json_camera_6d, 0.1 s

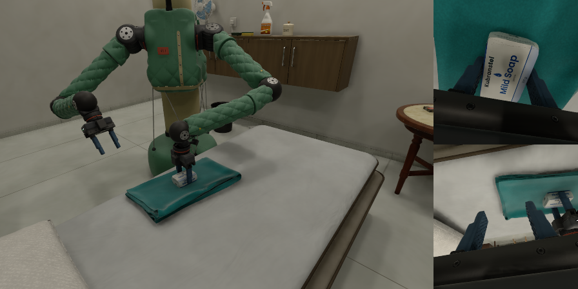R -433 16 973, 45 89 7, 61 -36 71, 58. L -137 139 1025, 2 90 44, 66 31 -68, 61. Camera 614, -2 -90 -44
{"right": {"position": [-0.433, 0.016, 0.973], "rotation": [-0.655, 0.276, 0.704, 0.608, -0.360, 0.707], "gripper": 0.058}, "left": {"position": [-0.137, 0.139, 1.025], "rotation": [0.750, -0.305, 0.587, 0.661, 0.314, -0.681], "gripper": 0.061}}

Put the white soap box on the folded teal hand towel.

{"right": {"position": [-0.434, 0.016, 0.973], "rotation": [-0.655, 0.276, 0.704, 0.608, -0.360, 0.707], "gripper": 0.058}, "left": {"position": [-0.137, 0.140, 1.025], "rotation": [0.750, -0.305, 0.588, 0.661, 0.313, -0.681], "gripper": 0.095}}
